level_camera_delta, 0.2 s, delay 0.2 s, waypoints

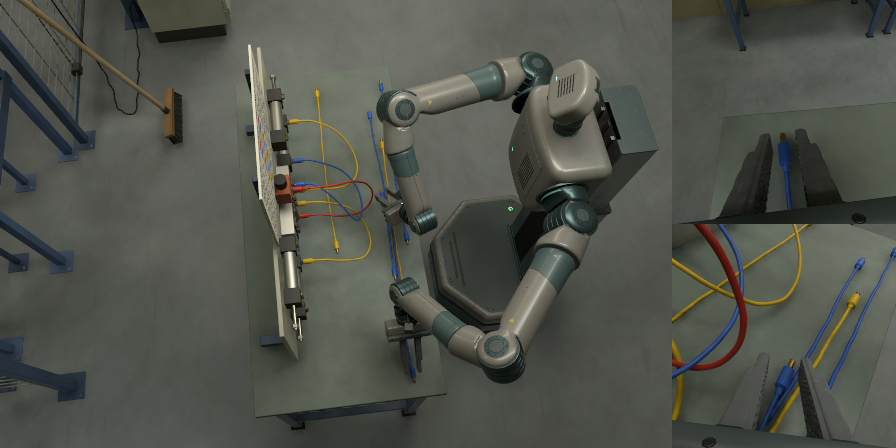R 89 1818 848, -41 64 65, 85 0 53, 33. L 158 1808 277, 11 71 -70, -99 -2 -17, 26. Base. Camera 2715, -4 93 38, 100 4 0

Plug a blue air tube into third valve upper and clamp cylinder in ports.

R492520503500501500500 L503521496500499500500 B500500499
